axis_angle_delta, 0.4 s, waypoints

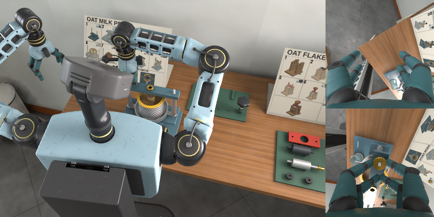R 394 7 247, 0 0 -100, 99 11 0, 22, tips 18 -19 130, 19 19 131, -19 5 126, -19 -6 126. L 402 329 270, 0 0 -100, 79 -61 0, 84, tips 18 50 131, 19 -50 131, -19 -50 131, -19 50 131. Base. Camera -347 -228 1083, 59 9 -80, 13 -99 -2

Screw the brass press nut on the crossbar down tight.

right position: -1.7 0.8 0.1; rotation: 0.00 0.00 -1.00 60.7; gripper: 0.7; thumb: 0.0 1.9 -0.7; index: 0.0 -2.9 -1.3; middle: 0.0 -1.3 -0.7; ring: 0.0 1.3 -0.7
left position: -0.1 0.0 0.0; rotation: 0.50 -0.87 0.07 0.1; gripper: 8.3; thumb: 0.0 0.0 0.0; index: 0.0 0.0 0.1; middle: 0.0 0.0 0.0; ring: 0.0 0.0 0.0
base: 0.0 0.0 0.0
